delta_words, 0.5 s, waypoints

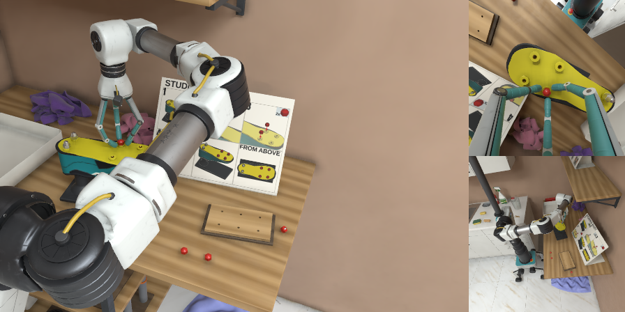R -261 656 919, 0 100 0, -98 0 20, 26, tips 0 -19 199, 17 8 199, -16 12 199. Camera 840, 5 60 80, 100 -8 0

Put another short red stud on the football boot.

R right 43 up 27 near 49 ccw 26 open 7t500497501i502503501m497500501
